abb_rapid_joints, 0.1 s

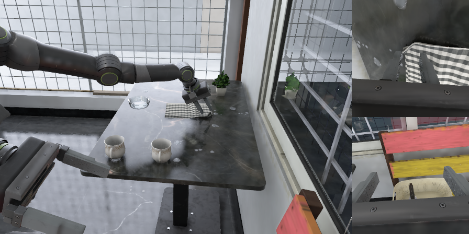R joints 30 29 140 17 -99 26, 547 -270 990, 93 0 -38, 0 -100 0, 110. L joints 59 35 21 22 -56 -112, 753 540 737, 46 20 -86, -89 9 -45, 30. Torso joints 567. Camera 689 -575 1288, -5 88 -47, 100 6 1
T_ROB_R: MoveAbsJ [29.9,28.8,139.8,16.7,-98.9,25.6], vmax, fine, tool0;
T_ROB_R: g_MoveTo 110.0;
T_ROB_L: MoveAbsJ [58.7,34.5,21.3,21.9,-56.2,-111.9], vmax, fine, tool0;
T_ROB_L: g_MoveTo 29.8;
Set_torso [567.0];

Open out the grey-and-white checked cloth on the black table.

T_ROB_R: MoveAbsJ [29.9,28.7,139.8,16.6,-99.0,25.6], vmax, fine, tool0;
T_ROB_L: MoveAbsJ [57.4,35.5,26.9,21.3,-60.6,-102.0], vmax, fine, tool0;
